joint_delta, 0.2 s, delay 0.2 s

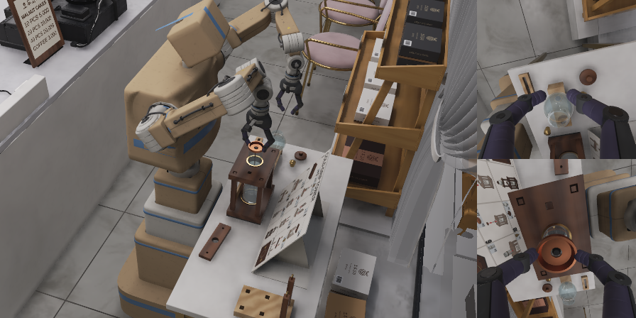R joints 130 -2 -98 106 -69 34 36, 291 -31 288, 0 0 -100, -97 26 0, 46, tips 0 -32 145, 0 31 146. L joints 126 54 -125 126 -74 12 -33, 321 349 190, 0 0 -100, 98 -18 0, 26, tips 0 22 146, 0 -21 146. Torso joints 457. Base. Camera 611 -1435 1483, -20 72 -66, 95 31 5

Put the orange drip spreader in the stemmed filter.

R496497486508518489510485t500533487i500452477 L502500501501499502500501i500500499 T499 B500500500
